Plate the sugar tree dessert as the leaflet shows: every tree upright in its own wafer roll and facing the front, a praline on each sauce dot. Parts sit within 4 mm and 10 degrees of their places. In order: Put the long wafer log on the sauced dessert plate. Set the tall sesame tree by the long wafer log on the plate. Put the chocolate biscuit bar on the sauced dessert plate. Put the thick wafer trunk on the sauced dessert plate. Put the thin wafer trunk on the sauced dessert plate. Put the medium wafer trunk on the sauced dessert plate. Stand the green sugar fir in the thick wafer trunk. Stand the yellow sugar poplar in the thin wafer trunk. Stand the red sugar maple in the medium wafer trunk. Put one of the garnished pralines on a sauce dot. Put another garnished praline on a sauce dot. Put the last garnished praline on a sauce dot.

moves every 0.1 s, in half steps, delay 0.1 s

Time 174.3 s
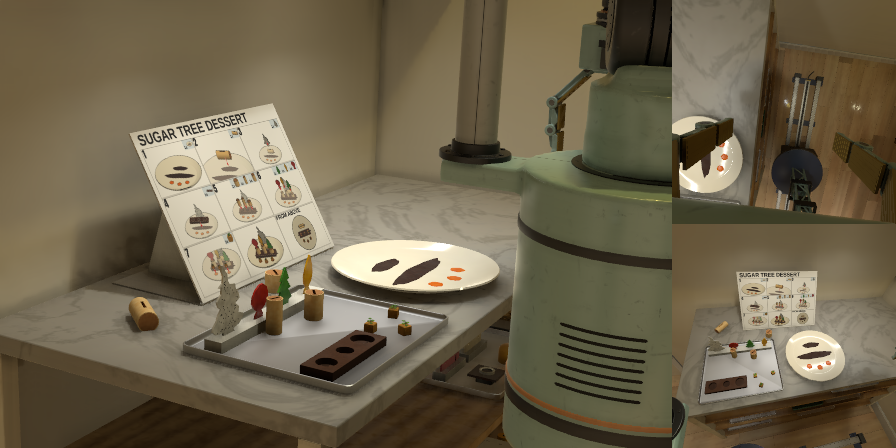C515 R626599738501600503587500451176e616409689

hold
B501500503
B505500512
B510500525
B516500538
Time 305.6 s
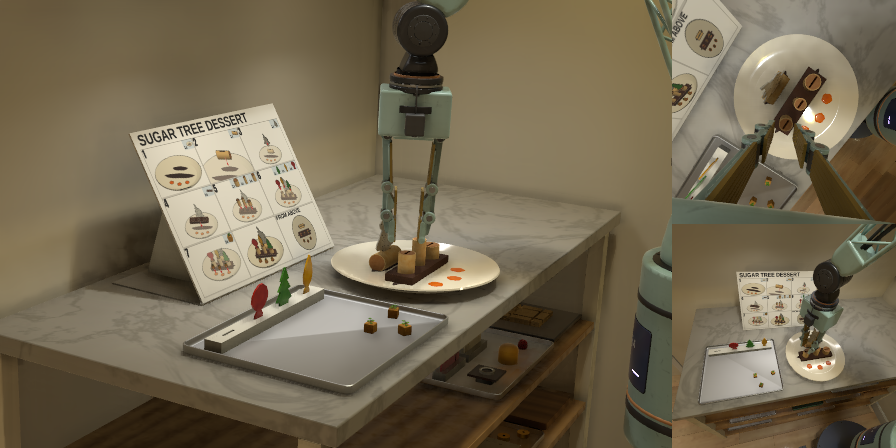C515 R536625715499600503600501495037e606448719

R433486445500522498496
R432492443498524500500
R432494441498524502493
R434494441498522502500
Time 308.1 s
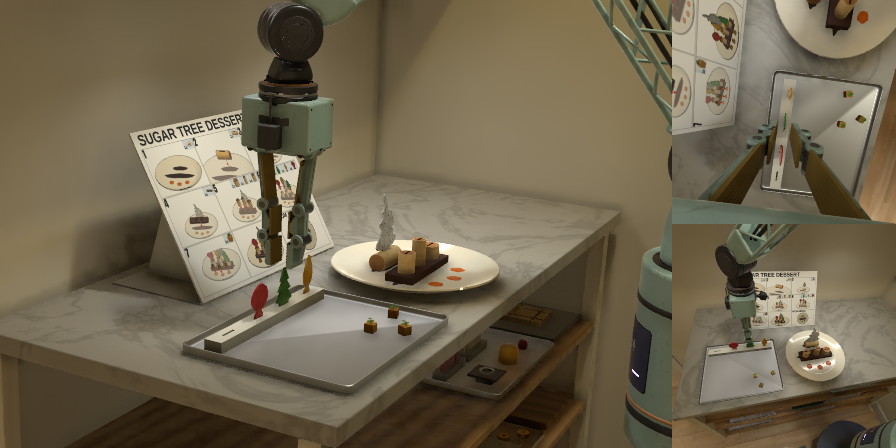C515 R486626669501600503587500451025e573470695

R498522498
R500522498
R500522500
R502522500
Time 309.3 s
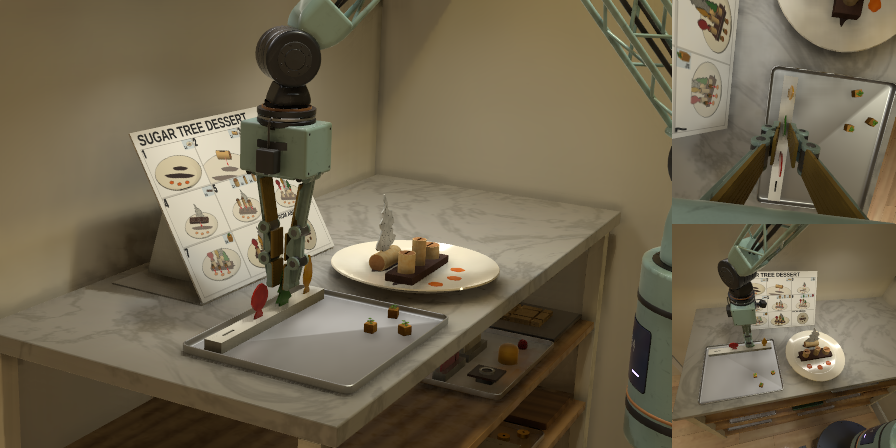C515 R486635669501600503587500451015e569474694

hold
hold
R500500500500500500485
hold
hold
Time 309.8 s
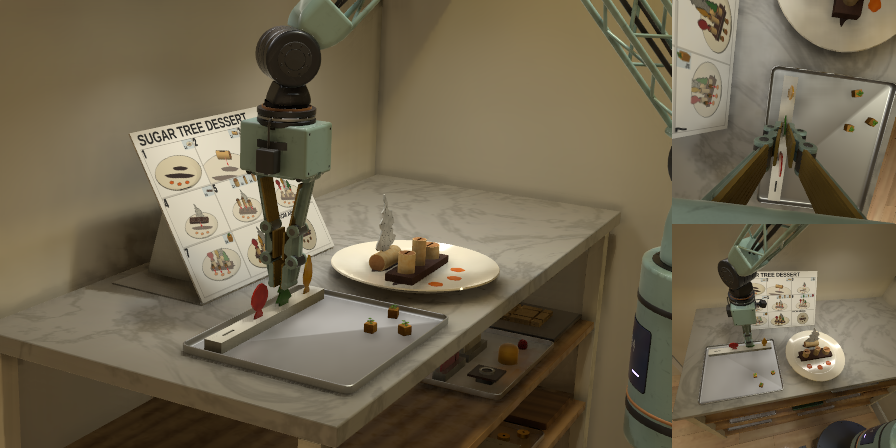C515 R486635669501600503587500451003e569474694

hold
hold
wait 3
R500496500
R500492500
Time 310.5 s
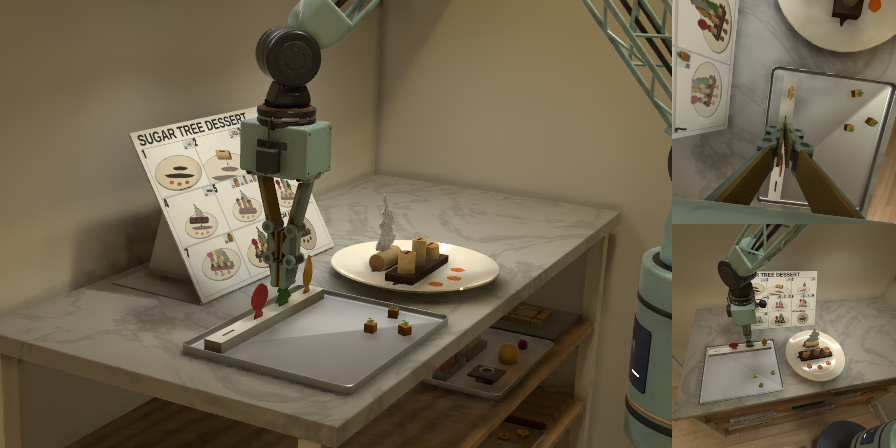C515 R486634669501600503587500451002e569474694

R500488500
R500486500
R500482500
R502478500
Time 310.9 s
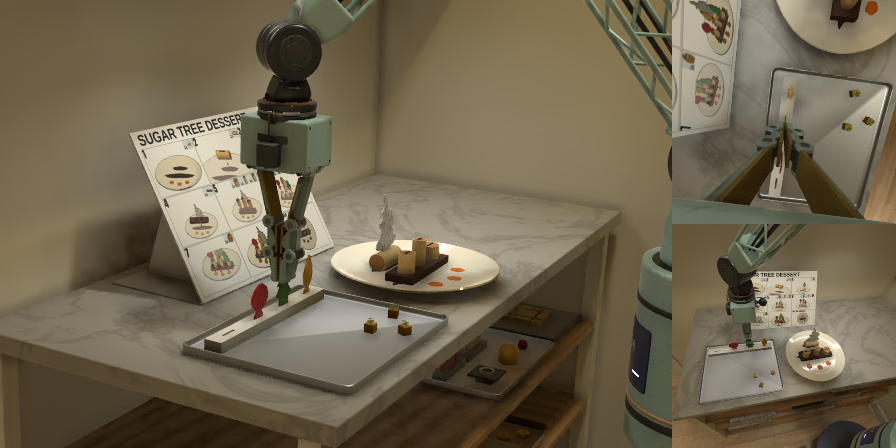C515 R486632669501600503587500451002e570473694

R502474500
R504468500
R522458500
R544452503
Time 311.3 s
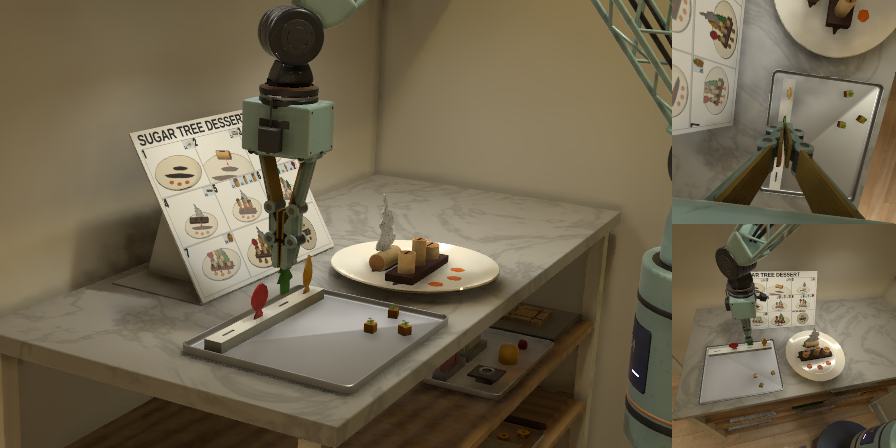C515 R487626669501600503587500451002e573470695

R560458504
R567470509
R568480521
R563484537
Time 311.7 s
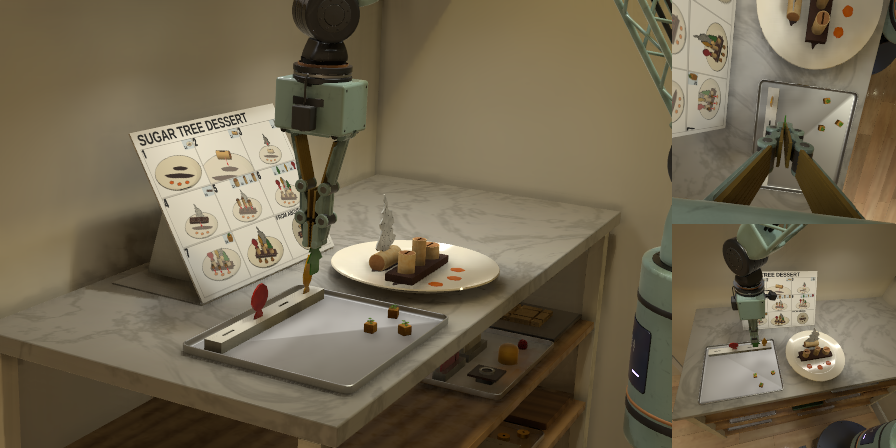C515 R500617670500600503587502451002e586461697

R555492550
R552494558
R550496560
R552496560
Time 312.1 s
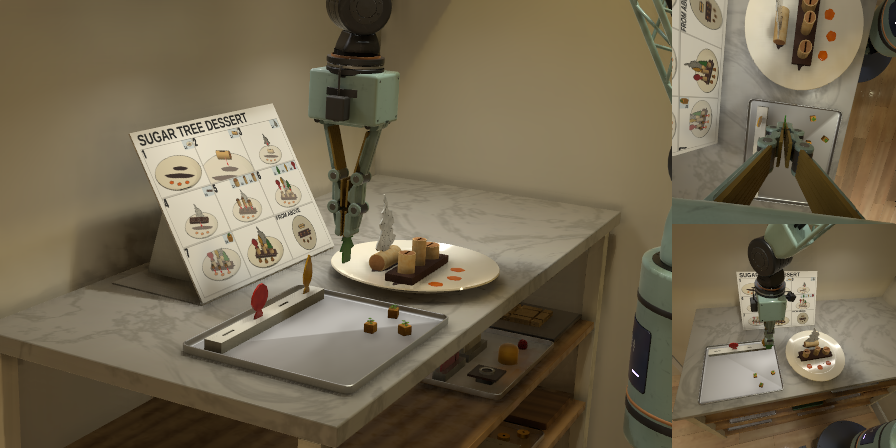C515 R512616681500600502587501451002e595455703

R550498560
R550498560
R548498559
R546496561
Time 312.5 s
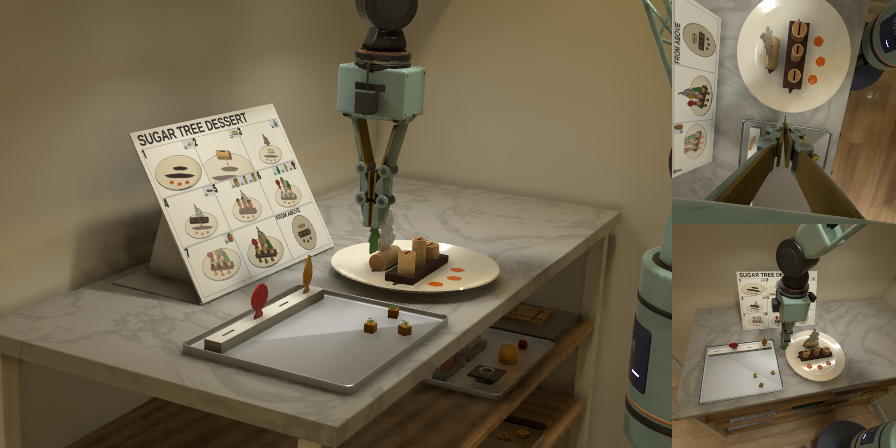C515 R523615694500600501587500451002e604450710

R544498565
R541498567
R539500568
R537500570
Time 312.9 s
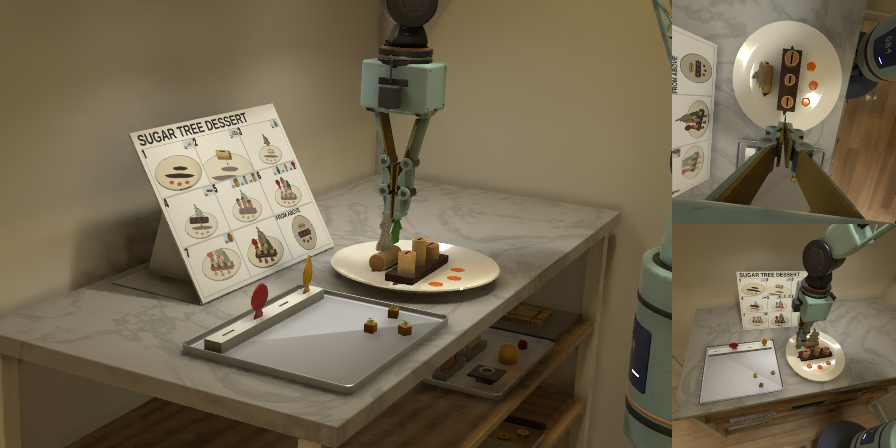C515 R532615707500600501587500451002e611446716

R535500572
R535498572
R535500570
R535504568
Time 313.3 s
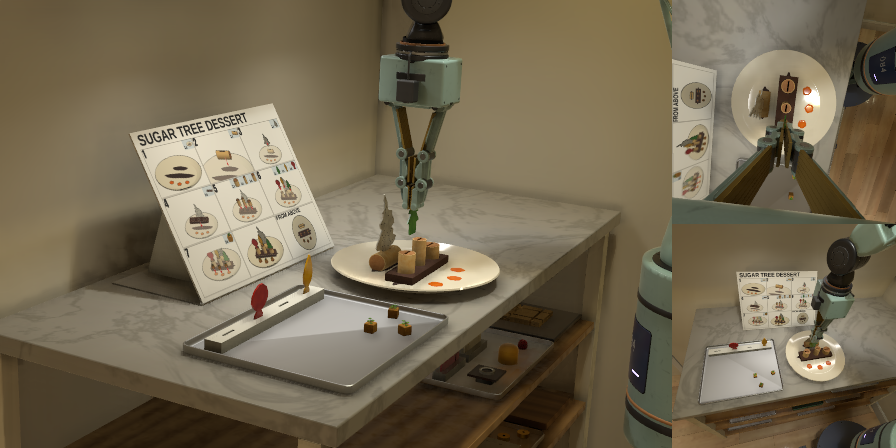C515 R540614723501600501587500451002e617444723

R535502568
R535500566
R527516551
R517532530
